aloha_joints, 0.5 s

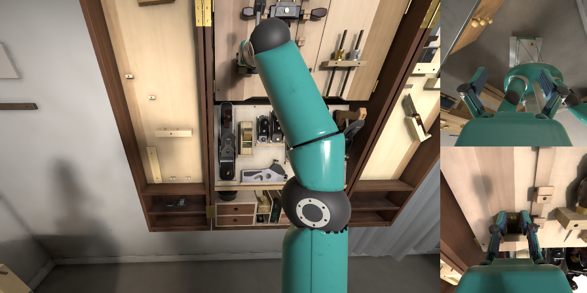R joints -8 8 30 -67 56 -160, 447 -528 1600, 71 -71 0, -71 -71 0, 29. L joints -22 12 72 -19 104 18, 414 197 1230, 0 0 -100, 0 -100 0, 96. Torso joints 530. Camera 124 -67 1541, 63 -66 -42, -73 -69 0
[-0.382, 0.203, 1.251, -0.333, 1.810, 0.323, 1.00, -0.148, 0.132, 0.522, -1.163, 0.978, -2.785, 0.30, 0.530]

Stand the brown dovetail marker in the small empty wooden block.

[-0.383, 0.203, 1.251, -0.333, 1.810, 0.323, 1.00, -0.146, 0.126, 0.530, -1.162, 0.977, -2.783, 0.45, 0.530]
